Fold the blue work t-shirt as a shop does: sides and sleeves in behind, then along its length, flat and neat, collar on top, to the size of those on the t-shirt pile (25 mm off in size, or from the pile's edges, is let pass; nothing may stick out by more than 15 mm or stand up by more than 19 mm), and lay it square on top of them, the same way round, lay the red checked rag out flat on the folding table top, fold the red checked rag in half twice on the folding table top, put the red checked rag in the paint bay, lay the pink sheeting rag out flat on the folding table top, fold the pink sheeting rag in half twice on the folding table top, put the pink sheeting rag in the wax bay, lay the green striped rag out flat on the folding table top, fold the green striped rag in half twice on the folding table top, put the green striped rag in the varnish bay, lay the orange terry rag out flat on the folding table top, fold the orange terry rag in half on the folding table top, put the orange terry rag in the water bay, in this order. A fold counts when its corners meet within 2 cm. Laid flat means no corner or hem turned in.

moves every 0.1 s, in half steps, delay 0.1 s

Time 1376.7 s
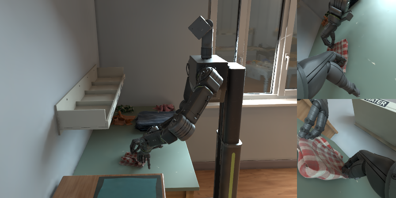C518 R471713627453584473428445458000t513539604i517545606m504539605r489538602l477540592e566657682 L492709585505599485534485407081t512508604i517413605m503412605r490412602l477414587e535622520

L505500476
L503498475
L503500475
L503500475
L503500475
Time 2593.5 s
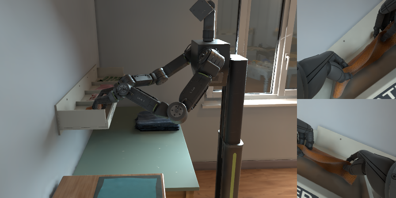C518 R430622612464584460408461501000t518550600i517571607m502545606r489557602l477560592e518601685 L429622577462592506592538499005t512471605i517453605m503454605r489460602l476457593e533613542

Rt495466505i500494498m501519500r500509500l500507500 Lt501513499i501483500m500482500r499476501l499478500
Rt494466505i500495499m501518500l500506500 Lt500517500i500482500r500483500l501482499
Rt496472501m501515499 Lt500515500i500487500m500488500r502492499
Rt499489500m501506499 Lt500506500i500495500m500495500r501494500l501493499
Rt500497500m500502500
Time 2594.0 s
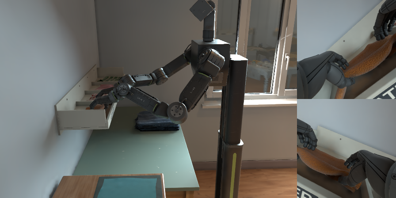C518 R430622612464584460408461501041t512512604i517565606m503566605r489565602l477567592e518601686 L429622577462592506592538499039t513487604i518434605m503436605r490439602l476436592e533613542

Li500501500r500496500
Rt500502500m500499500
hold
Rt500501500
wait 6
R502500501
hold
hold
hold
R506496501 L504496502
R508496502 L506496501
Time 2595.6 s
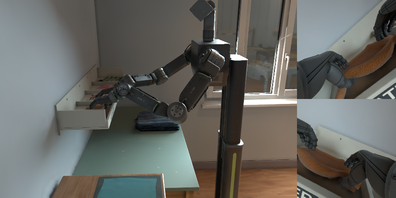C518 R430622612464584460408461501038t513514605i517565606m504565605r489565602l477567592e518601685 L429622577462592506592538499039t513487604i518435605m503435605r490435602l476433592e533613542

R512492503 L511494501
R516490503 L514492502
R520484505499498502500 L517488501
R522482506 L518484500
R522478506 L519480498
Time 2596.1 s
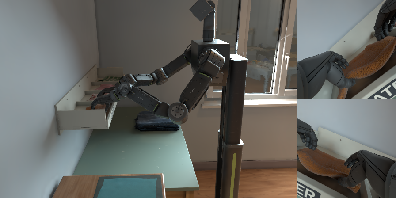C518 R433620613464584460408461501038t513514605i517565606m504565605r489565602l477567592e519602687 L432620577462592506592538499039t513486604i518435605m503435605r490435602l476433592e534613541

R520476505 L519476498
R515474505 L517474497
R514474504 L514472498
R513472506501500498500 L512472499500502500500e493488488
R513472506 L512470499
